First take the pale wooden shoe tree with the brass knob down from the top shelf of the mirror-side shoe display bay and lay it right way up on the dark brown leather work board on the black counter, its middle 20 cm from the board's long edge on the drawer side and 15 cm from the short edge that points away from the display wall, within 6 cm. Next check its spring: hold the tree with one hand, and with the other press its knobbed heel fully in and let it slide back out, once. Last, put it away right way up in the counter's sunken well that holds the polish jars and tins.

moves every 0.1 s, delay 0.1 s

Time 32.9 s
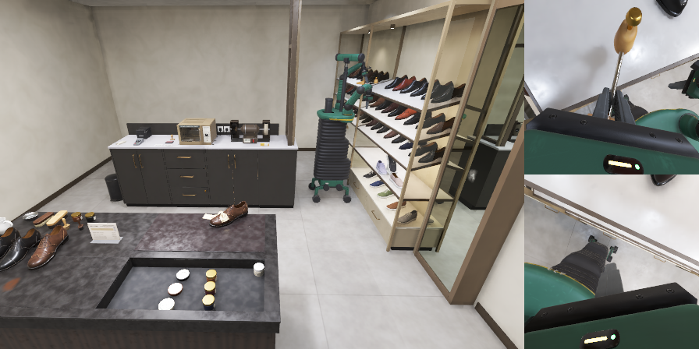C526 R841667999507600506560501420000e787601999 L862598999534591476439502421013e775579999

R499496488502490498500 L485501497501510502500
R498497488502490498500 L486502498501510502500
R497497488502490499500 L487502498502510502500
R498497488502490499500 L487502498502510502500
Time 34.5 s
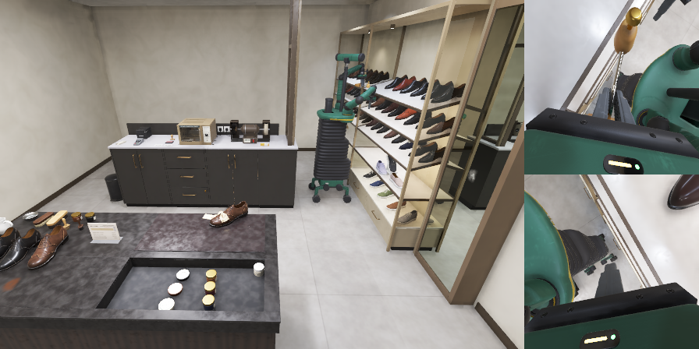C526 R840663999506596526595503470000e782627999 L846608999509595469404500472013e771579999

R497496497503490499500e494500500 L491515503501510500500
R498496498503490498500e495500500 L492517502501510501500
R498496498502490498500 L493520502501510501500
R498496499502491499500 L493520502501510500500
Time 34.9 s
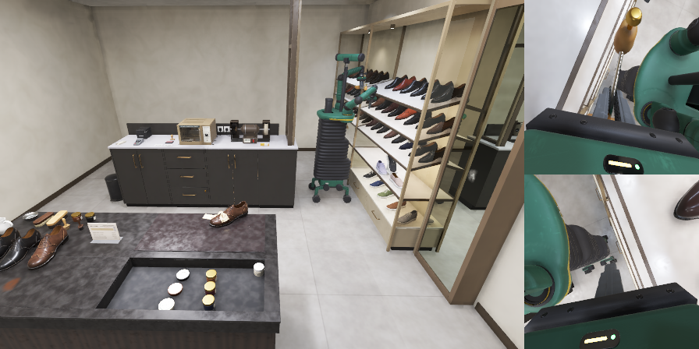C526 R839662999503595531599502485000e779627999 L843616999504595469401500487013e769579999

R498496500502492499500e500504498 L494519502501509500500
R498497500502493499500e498499500 L495515502501507500500
R498497501501495499500e496496501 L496510502501505500500
R498497502501497499500 L496504502501503500500
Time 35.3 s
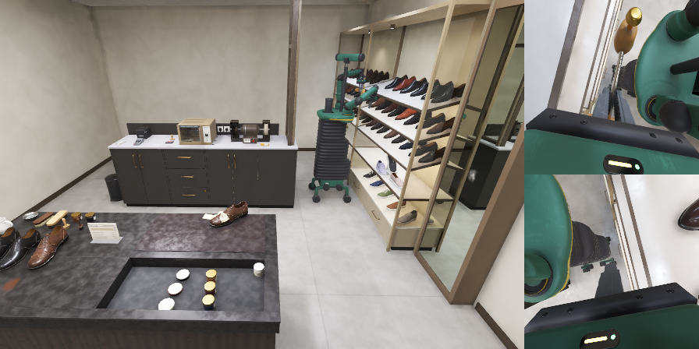C526 R839661999501594534600500497000e779628999 L841625999499595470400499500013e767579999

L497501502
hold
L499498501500500499500
hold
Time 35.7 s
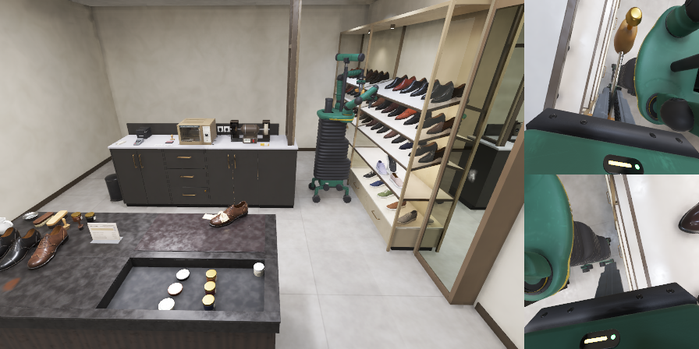C526 R839661999501594535600500498000e779628999 L841626999499596471400499501013e767579999

hold
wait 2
R498498502 L498498504
R497497503 L498498505
hold
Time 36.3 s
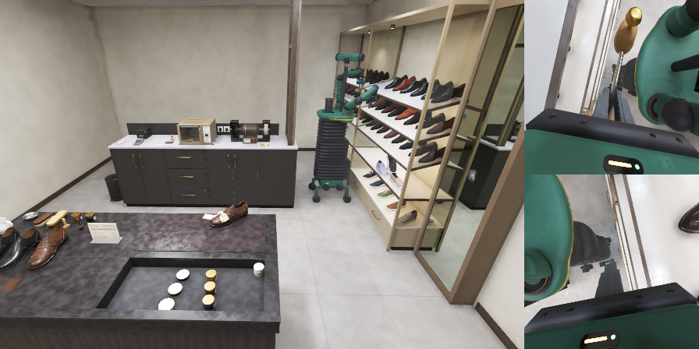C526 R839661999501594535600500498000e779628999 L841626999500596470400500501013e767579999

hold
hold
hold
R498500501 L498500502
R498503501e498502501 L498503502e501505497
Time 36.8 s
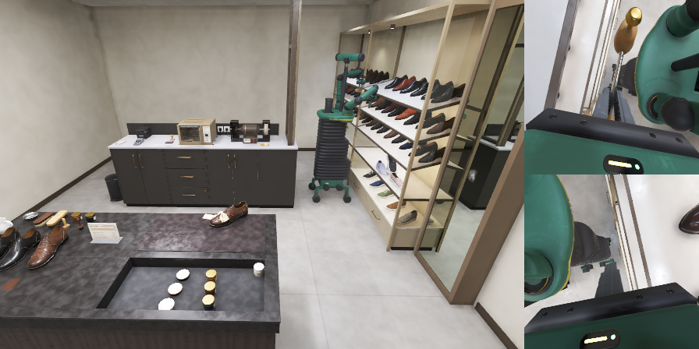C526 R839661999501594535600500498000e779628999 L841626999500596470400500501013e767579999

R498508501e499507501 L498508502e502511497
R499513501e500514501 L499513501e501516499
R499517501e501518500 L499517501e501519500
R499521501e500521500 L499521502e500521500
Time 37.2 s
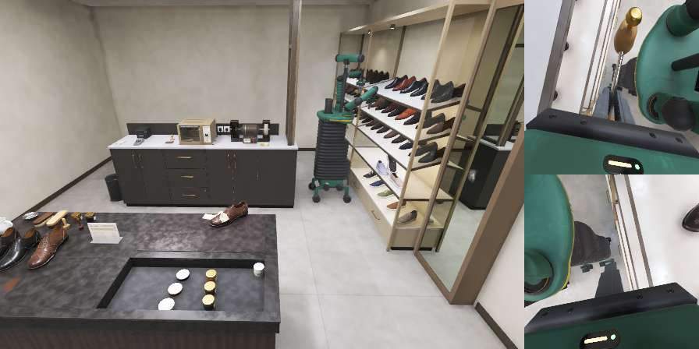C526 R839665999501594535600500498000e778631999 L841630999500596470400500501013e767583999

R498525501e500524499 L498524502e499521500
R498523501e500522499 L498522501e499521500
R498519501e500520500 L498519501e500520500
R498518501e501519500 L498517502e501520500
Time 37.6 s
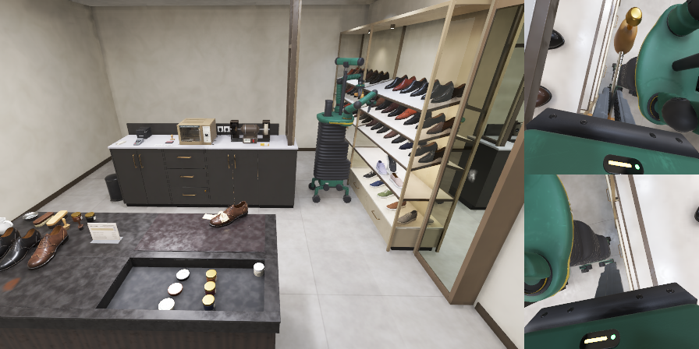C526 R839677999501594535600500498000e778643999 L841642999500595470400500501013e767595999

R498519502e501520500 L498518502e500520500
R499519502e501519500 L499518502e501520500
R499517501e501519501 L499517502e501520500
R499518501e500520500 L498518501e500520500
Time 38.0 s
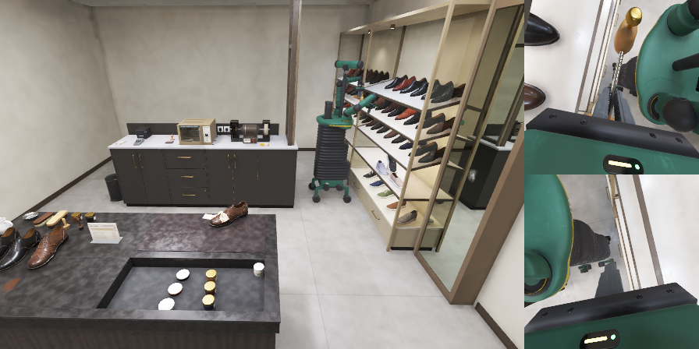C526 R839685999501594535600500498000e778652999 L841650999500596470400500501013e767603999

R498518501e500520500 L498518501e500520500
R498518501e500519500 L498517502e501520500
R498519501e500520500 L498518502e501520500
R499518501e501520500 L499518501e500520500
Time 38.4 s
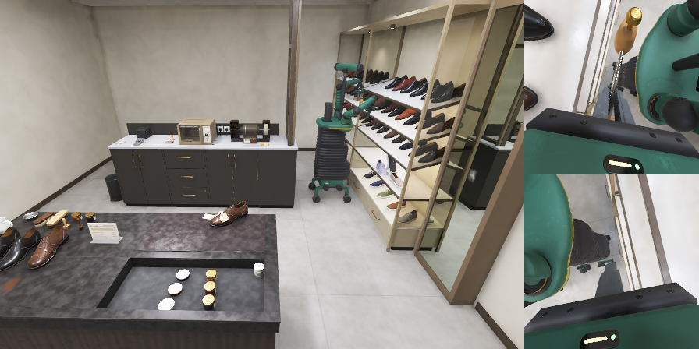C526 R839693999501594535600500498000e778658999 L841658999500596470400500501013e767610999

R499519501e501520500 L499518501e500520501
R499518501e500519501 L499517502e501520501
R498518501e500519501 L498518502e501521500
R498519501e500520500 L498519501e500521500
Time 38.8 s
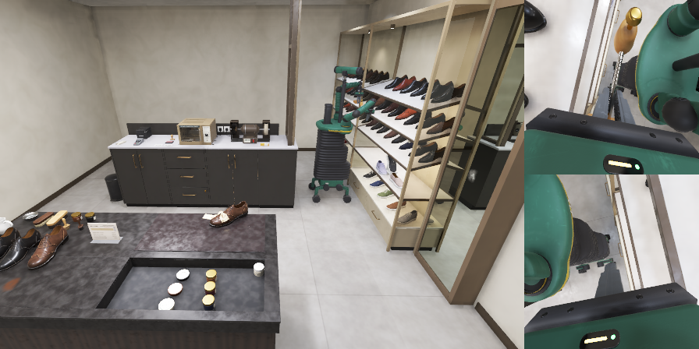C526 R839702999501594535600500498000e778667999 L841666999500596470400500501013e767619999

R498519501e501520500 L498519501e500521500
R499520501e501521500 L498519501e500521500
R499520501e501521500 L499519501e500521500
R499519501e501520500 L499519502e501521500
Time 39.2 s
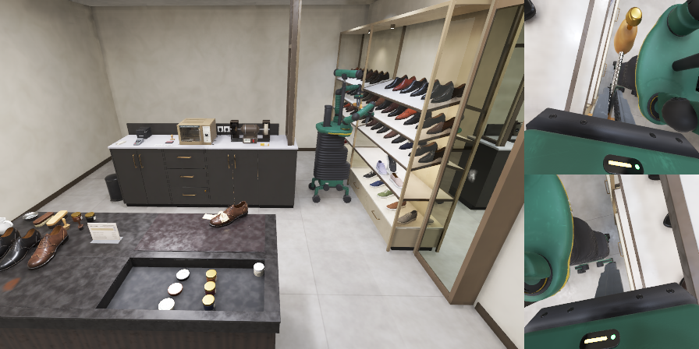C526 R839711999501594535600500498000e778676999 L841675999500596470400500501013e767628999

R499518501e501520500 L499518502e501521500
R498515502e501519501 L498515501e501521500
R498511502e501515501 L498510501e502518500
R499506501e501509501 L498505502e501511500
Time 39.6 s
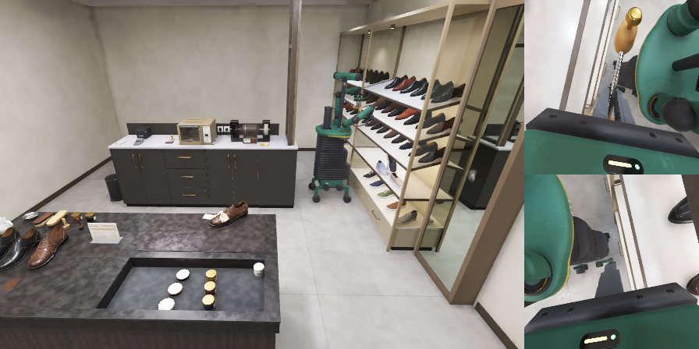C526 R839719999501594535600500498000e778685999 L841684999500596470400500501013e767637999

hold
hold
hold
B499497500
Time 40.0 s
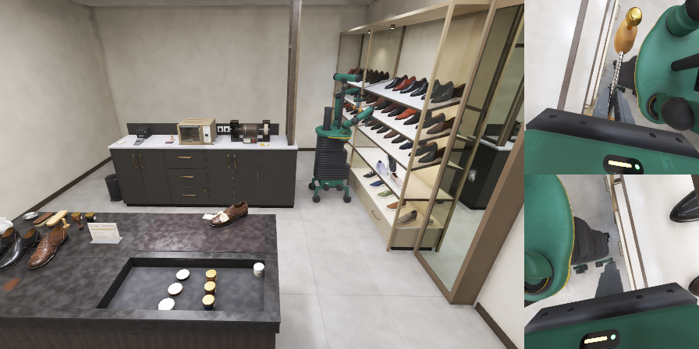C526 R839721999501594535600500498000e778687999 L841686999500595470400500501013e767640999

L499499501 B498491500
B495482500
B493474500
B491466500
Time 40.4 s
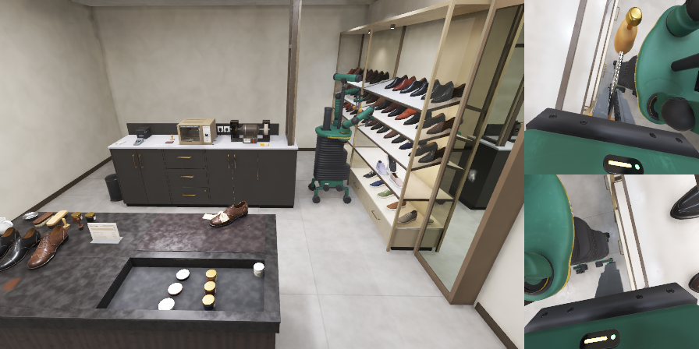C526 R838720999501594534600500498000e777687999 L840686999499595469400500501013e766639999

B489459500
B488453500
R498499497500500500500 B486448500
B485443500
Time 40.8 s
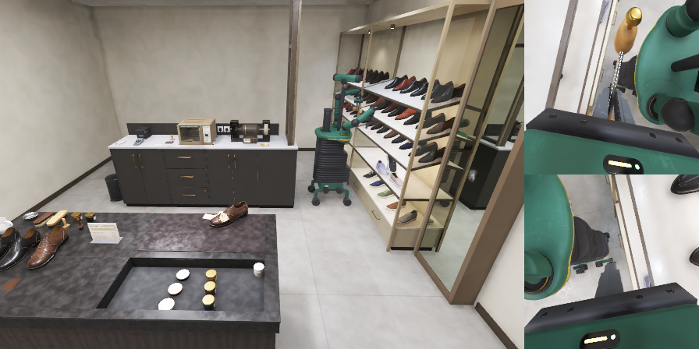C526 R832721999501594535600500498000e772688994 L834686999500595470400500501013e761640999

B484439499
B483436499
B483435500
B483435500
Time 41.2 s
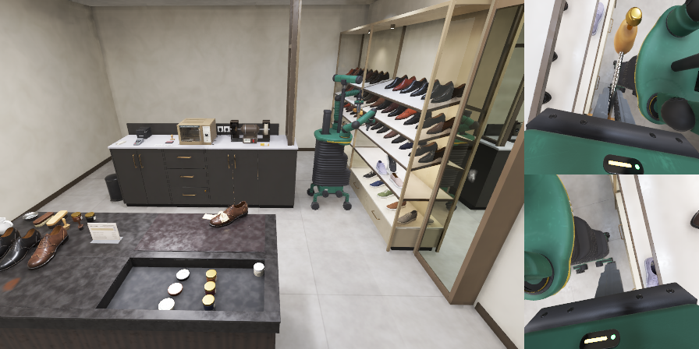C526 R824721999501594534600500498000e764687967 L826686999500595470400500501013e753639999

B483435500
B483437500
R499499501 B484440500
B485444500
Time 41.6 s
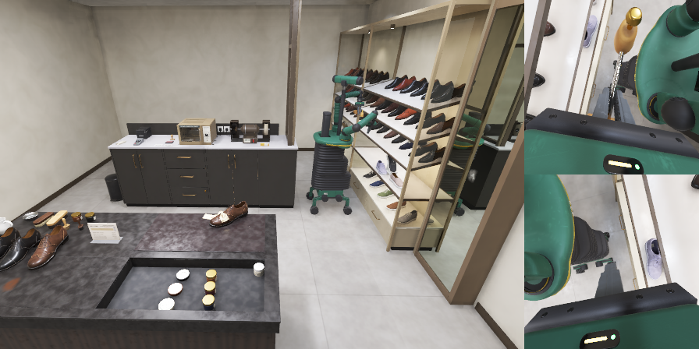C526 R816721998501594535600500498000e756687939 L818686999500596470400500501013e745639999

B487449499
B488455499
B490461500
B492468500
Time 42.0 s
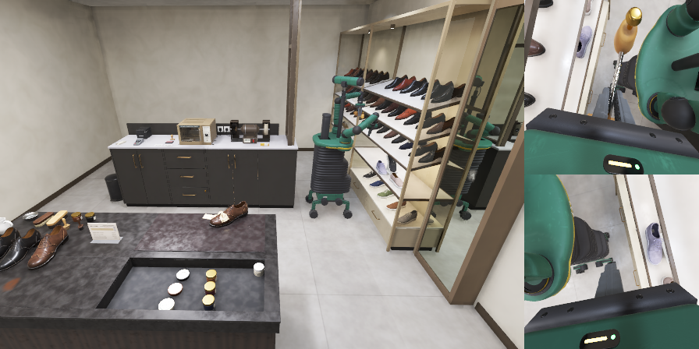C526 R809721975501594535600500498000e750687916 L812686999500596471400500501013e739639999

B493476500
B495484500
B498493500
B500497499
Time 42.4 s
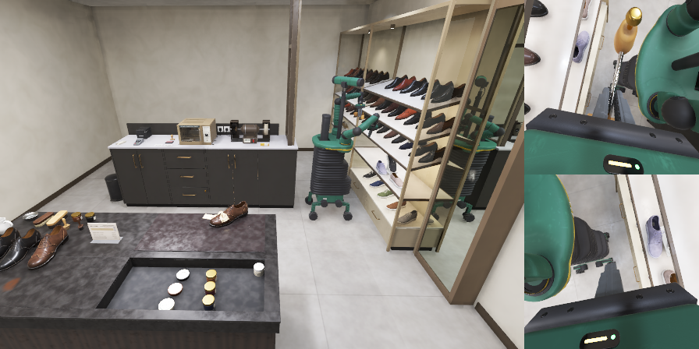C526 R806721966501594535600500498000e747686904 L809686999500596471400500501013e736639999

L500499505 B500496497
B500493495
B500489493
B500484491
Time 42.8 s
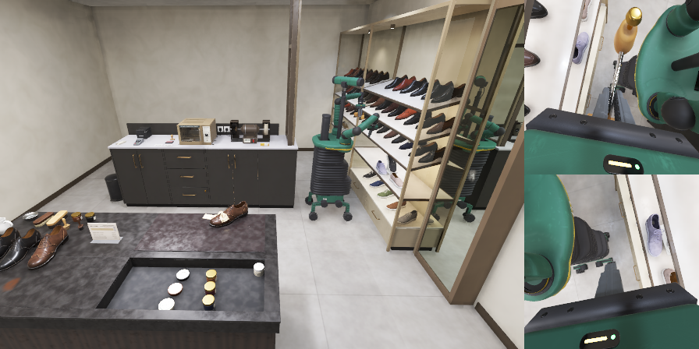C526 R806721964501594534600500497000e744687901 L810686999499595470400500503013e736639999

B500481488
B500478485
B500474483
B500471481
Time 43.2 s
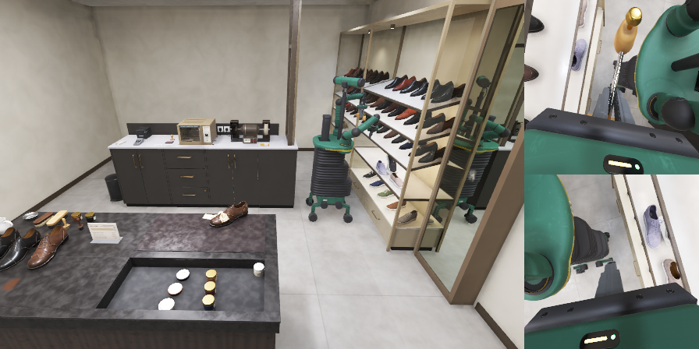C526 R803721951502594534600500493000e740687893 L811686999498595470400500507013e737639999

B499468479
B499465476
B499461474
B499458473
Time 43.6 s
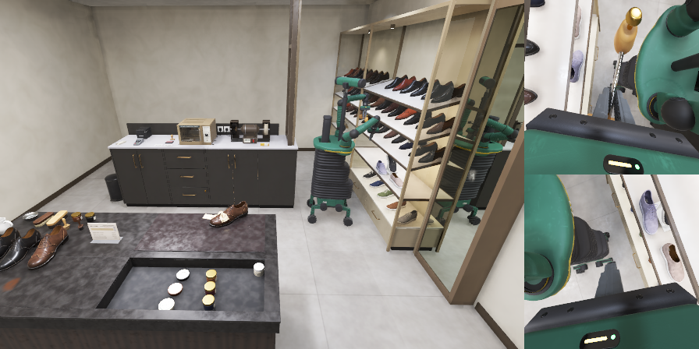C526 R797721932505594534599500486000e731687878 L812686999496595470401500514013e739639999

B499455471
B499452468
B498449467
B498446465
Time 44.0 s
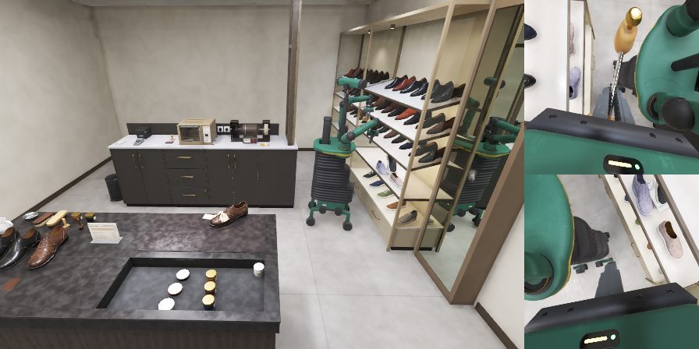C526 R785721901508594533597500475000e711687853 L810686998493595471403500524013e739639999

B498444463
B498442462
B498440461
B498438459
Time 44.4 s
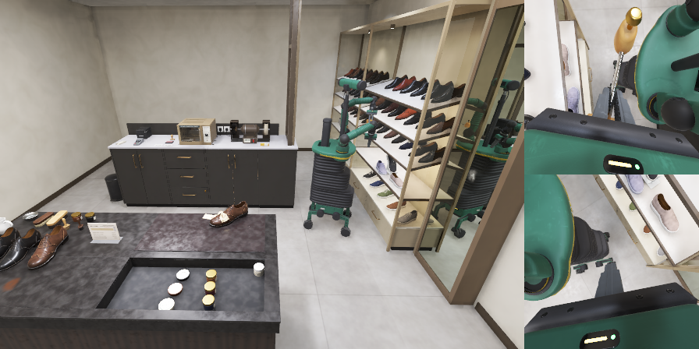C526 R770721873512594532594500465000e695687837 L805686967490595472406500534013e737640998

B498436458
B497434457
B497432456
B497431455
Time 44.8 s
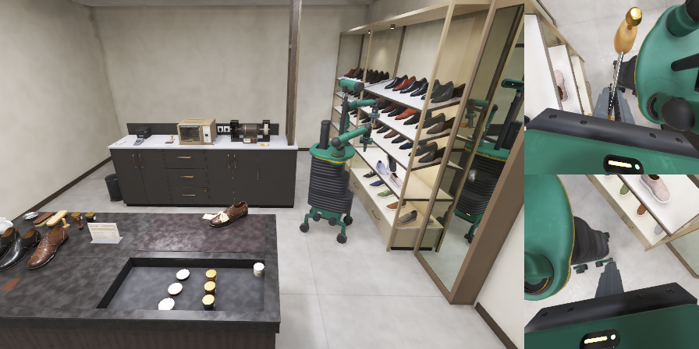C526 R747721840516594530588500453000e668687814 L794686929486595474411500546013e731639969

B497430454
B497429453
B497428453
B497427452
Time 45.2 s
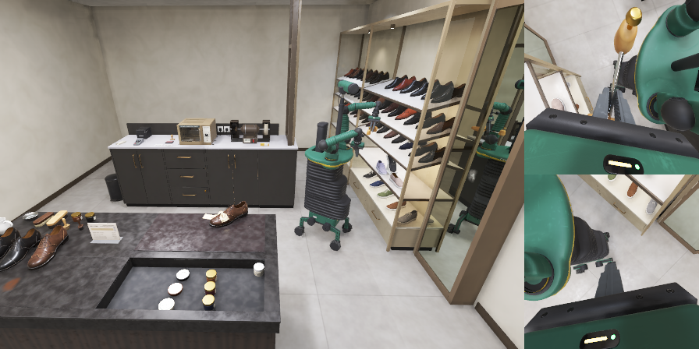C526 R713721804521594527579500439000e626687789 L774686884482595476420500560013e716640930

B497427452
B497427452
B496426452
B496426452
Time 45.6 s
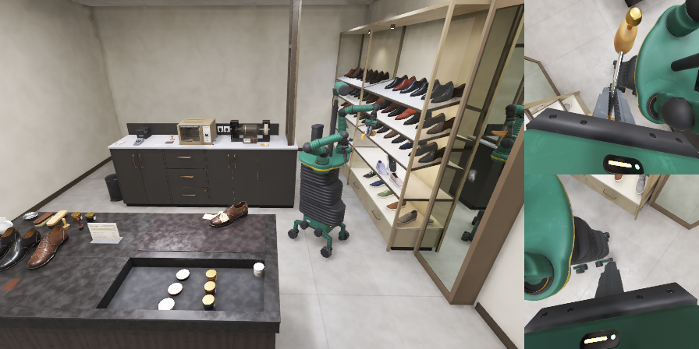C526 R681721779524594524571500429000e598687778 L752686850479596479429500570013e704640907

B497427452
B497427452
B497427452
B497428453
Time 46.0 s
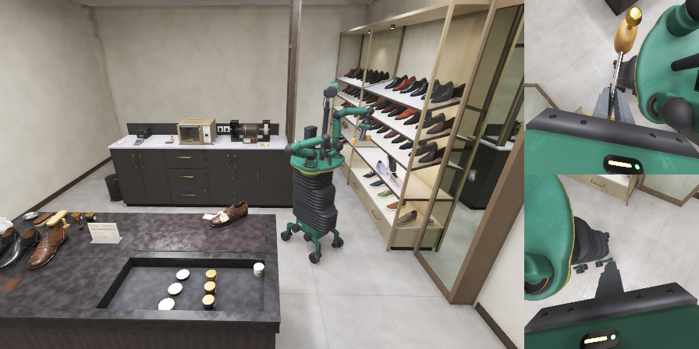C526 R641721756528594521559500419000e559687767 L722686815476596482440500580013e683640880

B497430454
B497431454
B497432455
B497433456
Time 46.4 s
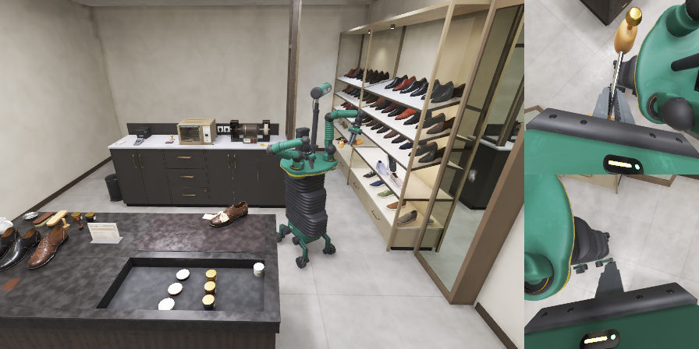C526 R595721739531594516545500411000e511687763 L685686784474596487454500589013e653640851

B497435457
B498437459
B498438460
B498440461
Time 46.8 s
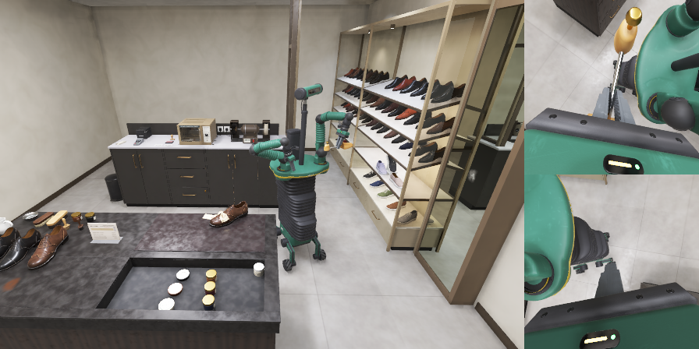C526 R561721731533594512535500406000e485687764 L655686766472596490465500594013e635639838

B498443463
B498446464
B498448466
B499451468
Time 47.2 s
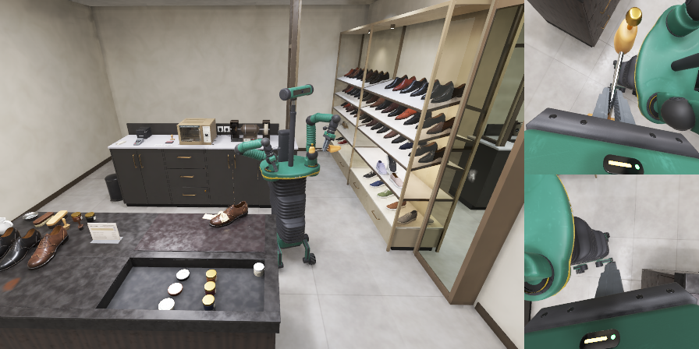C526 R526721727534594508524500403000e453687769 L623686751471596493476500597013e611639824

B499454469
B499456471
B499459474
B499463476
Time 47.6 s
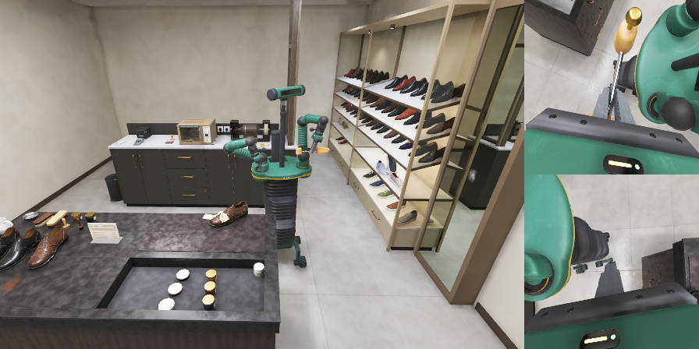C526 R497721727534594505514500401000e428687776 L597686741471596496485500599013e591639816

B499466477
B499469480
B499472482
B500476484
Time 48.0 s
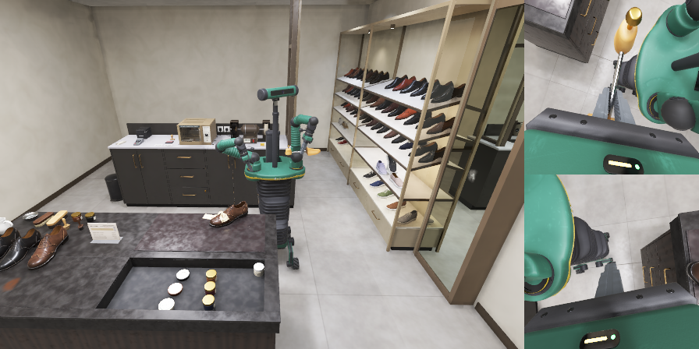C526 R477721729535594503508500400000e411687783 L577686737471596498492500600013e575639811

B500480487
B500483489
B500486491
B500490493
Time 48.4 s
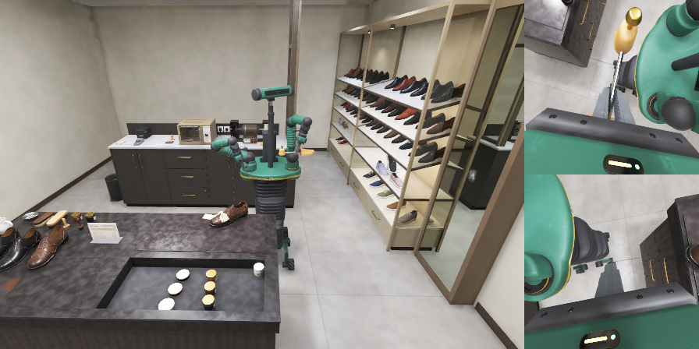C526 R465721731535594501504500400000e400687787 L565686734471596499496500600013e565639808

B500494496
hold
hold
hold
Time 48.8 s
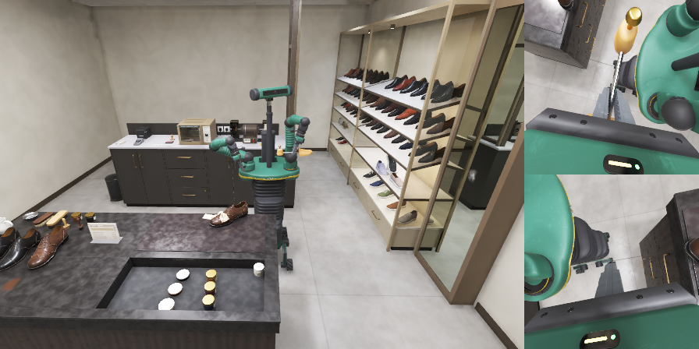C526 R462721731535594501503500400000e397687789 L562686734471596499497500600013e562639807

hold
hold
hold
B500499500
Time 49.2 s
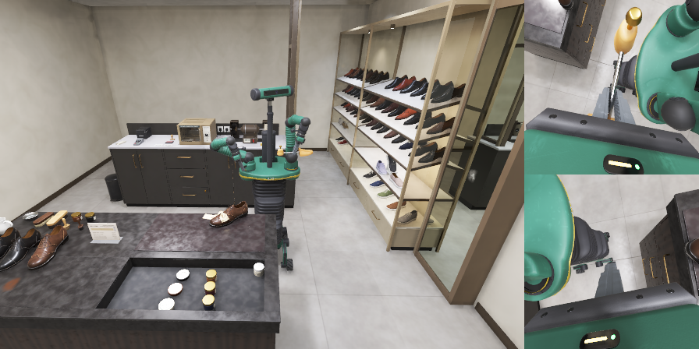C526 R462721731535594501503500400000e397687789 L562686734470595499497500600013e562639807

B501495500
B503490499
B505484499
B507478499
